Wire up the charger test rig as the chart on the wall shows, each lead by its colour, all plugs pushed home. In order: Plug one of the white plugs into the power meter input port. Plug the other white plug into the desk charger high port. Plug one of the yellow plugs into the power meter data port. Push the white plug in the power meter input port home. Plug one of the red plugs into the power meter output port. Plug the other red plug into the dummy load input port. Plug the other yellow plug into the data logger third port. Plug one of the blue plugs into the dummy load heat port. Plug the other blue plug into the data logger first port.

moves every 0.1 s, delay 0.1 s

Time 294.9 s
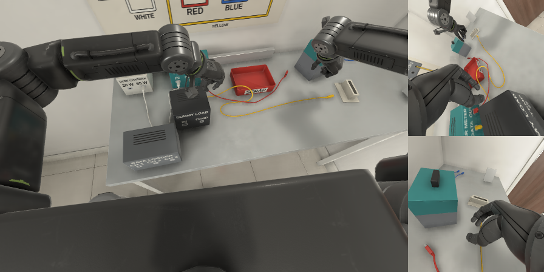C564 R608610373497591542598510485024t512521604i520558605m505558605r492534556l483533550e613547291 L505599341495598517409502460006t513474605i513448605m505463562r492466555l482467550e415555302 E493564

L499496515491487487500
L499496512493489489500
L499497508495492492500
L499498504496495495500
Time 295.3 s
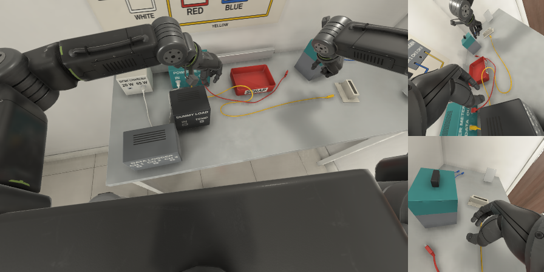C564 R608610373497591542598510485024t512521604i520558605m505558605r492534556l483533550e613546291 L506597345506600507416509447006t513474605i513448605m505463562r492466555l482467550e414556301 E493564

hold
hold
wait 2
R499496499e499497502 L499496499e500497500
R499489499e499490502 L499490499e500490500
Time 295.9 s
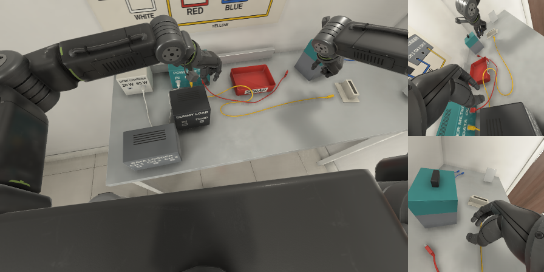C564 R608610373497591542598510485024t512521604i520558605m505558605r492534556l483533550e613546291 L506597345508600505417510445006t513474605i513448605m505463562r492466555l482467550e414557301 E493564

R499480499e499481502 L499480499e500481500
R499471498e499474501 L499472498e500474500
R499466498e499471501 L499466498e500470500
R499466498e499470501 L499466498e500469500
